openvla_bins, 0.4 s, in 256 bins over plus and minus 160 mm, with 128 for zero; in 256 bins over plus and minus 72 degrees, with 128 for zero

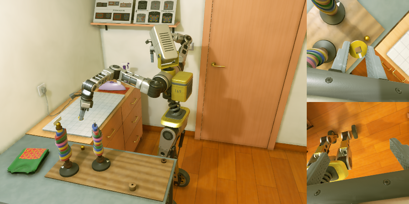R 17 -368 2042, 2 88 47, 41 -44 80, 110. L -436 89 1449, -35 87 35, -27 -45 85, 30. Base. Camera 1894, -2 -88 -47

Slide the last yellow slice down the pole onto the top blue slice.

128 128 128 128 128 128 255 187 99 81 128 145 138 0 128 128 128
